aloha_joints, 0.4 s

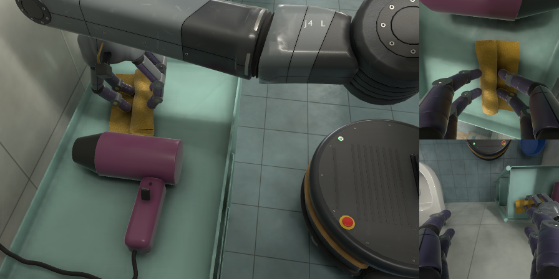R joints 109 13 -94 66 107 -98 -37, 731 -11 1100, 0 0 -100, 0 100 0, 151, tips 22 -87 176, 22 87 176, -22 87 176, -22 -87 176. L joints 72 25 -61 42 -114 101 19, 749 229 830, -17 -2 -98, 98 13 -18, 32, tips 23 27 176, 22 -24 176, -22 -24 176, -22 26 176. Torso joints 571. Camera 538 698 1356, 9 -58 -81, -99 -15 -1
[1.254, 0.441, -1.057, 0.725, -1.982, 1.760, 0.340, 0.21, 0.023, 0.027, 0.176, 0.022, -0.024, 0.176, -0.022, -0.024, 0.176, -0.022, 0.026, 0.176, 1.910, 0.235, -1.639, 1.149, 1.869, -1.716, -0.647, 1.00, 0.022, -0.087, 0.176, 0.022, 0.087, 0.176, -0.022, 0.087, 0.176, -0.022, -0.087, 0.176, 0.571]

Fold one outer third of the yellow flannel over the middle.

[1.213, 0.510, -1.049, 0.865, -1.961, 1.760, 0.400, 0.21, 0.022, 0.026, 0.177, 0.022, -0.025, 0.176, -0.022, -0.025, 0.176, -0.022, 0.026, 0.176, 1.911, 0.234, -1.638, 1.149, 1.869, -1.717, -0.646, 1.00, 0.022, -0.087, 0.176, 0.022, 0.087, 0.176, -0.022, 0.087, 0.176, -0.022, -0.087, 0.176, 0.571]
